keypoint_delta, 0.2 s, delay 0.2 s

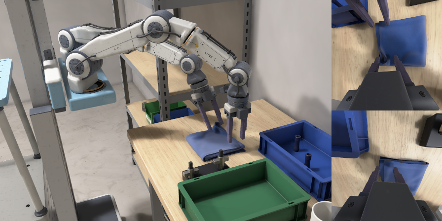R 208 645 1034, 0 100 6, -94 2 -34, 39. L 146 644 1133, 32 90 -29, -89 19 -41, 40. Camera 699, -3 45 89, 100 6 0

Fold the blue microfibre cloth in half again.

R499469527502502469502498470 L456445525500502504498504510
